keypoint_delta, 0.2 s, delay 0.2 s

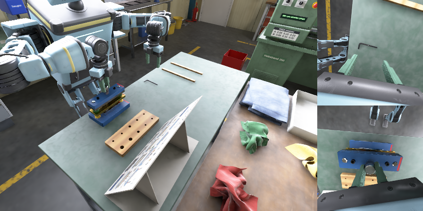R -238 495 670, 0 100 0, 30 0 95, 26. L -12 508 958, 0 100 0, 81 0 -58, 70. Base. Camera 660, 3 67 74, 100 -4 0

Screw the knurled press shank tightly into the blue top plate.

R500500500493500537503500462 L500500500 B500500500
